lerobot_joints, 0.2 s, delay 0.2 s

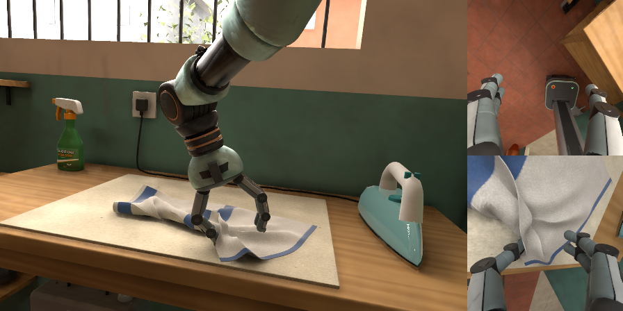R joints -25 24 89 2 -76 123, 208 -468 33, -17 -37 -91, -39 -83 41, 60, tips 0 -40 145, 12 37 147, -12 37 147. L joints 24 0 77 0 -101 90, 545 237 203, 0 0 -100, 0 -100 0, 126, tips 0 75 145, 12 -74 147, -12 -74 147. Torso joints 924. Camera -226 -174 249, 83 -53 -17, -52 -85 7
{"right_j1.pos": -24.9, "right_j2.pos": 23.9, "right_j3.pos": 89.2, "right_j4.pos": 1.7, "right_j5.pos": -75.8, "right_j6.pos": 122.6, "right_grip.pos": 48, "right_thumb_x.pos": 0.0, "right_thumb_y.pos": -39.5, "right_thumb_z.pos": 145.3, "right_index_x.pos": 11.5, "right_index_y.pos": 37.5, "right_index_z.pos": 146.7, "right_middle_x.pos": -11.5, "right_middle_y.pos": 37.4, "right_middle_z.pos": 146.7, "left_j1.pos": 24.0, "left_j2.pos": -0.1, "left_j3.pos": 77.1, "left_j4.pos": -0.1, "left_j5.pos": -101.1, "left_j6.pos": 90.0, "left_grip.pos": 100, "left_thumb_x.pos": 0.0, "left_thumb_y.pos": 75.2, "left_thumb_z.pos": 145.4, "left_index_x.pos": 11.5, "left_index_y.pos": -74.1, "left_index_z.pos": 146.5, "left_middle_x.pos": -11.5, "left_middle_y.pos": -74.1, "left_middle_z.pos": 146.5, "t1.pos": 923.6}

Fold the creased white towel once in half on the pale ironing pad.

{"right_j1.pos": -28.5, "right_j2.pos": 24.7, "right_j3.pos": 92.1, "right_j4.pos": 2.0, "right_j5.pos": -75.4, "right_j6.pos": 124.1, "right_grip.pos": 48, "right_thumb_x.pos": 0.0, "right_thumb_y.pos": -39.2, "right_thumb_z.pos": 145.4, "right_index_x.pos": 11.5, "right_index_y.pos": 37.8, "right_index_z.pos": 146.7, "right_middle_x.pos": -11.5, "right_middle_y.pos": 37.8, "right_middle_z.pos": 146.8, "left_j1.pos": 24.0, "left_j2.pos": 0.0, "left_j3.pos": 77.1, "left_j4.pos": -0.1, "left_j5.pos": -101.1, "left_j6.pos": 90.0, "left_grip.pos": 100, "left_thumb_x.pos": 0.0, "left_thumb_y.pos": 75.2, "left_thumb_z.pos": 145.4, "left_index_x.pos": 11.5, "left_index_y.pos": -74.1, "left_index_z.pos": 146.5, "left_middle_x.pos": -11.5, "left_middle_y.pos": -74.1, "left_middle_z.pos": 146.5, "t1.pos": 923.7}
